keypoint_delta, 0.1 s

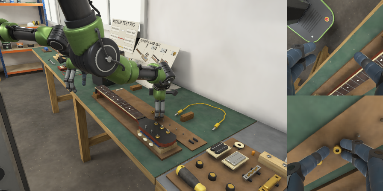R 78 483 844, 0 100 0, 9 0 -100, 18, tips 0 -18 145, 12 17 146, -12 17 147. L -293 355 872, 1 100 0, 34 0 94, 65, tips 0 42 145, 12 -41 147, -12 -41 147. Base. Camera 505, 1 42 91, 100 -2 0

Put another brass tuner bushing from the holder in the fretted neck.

R500501500502499491500499508t500504500i500495500m500496500 L500500500502500505499500496t500500500i500499500m500500500 B500500500
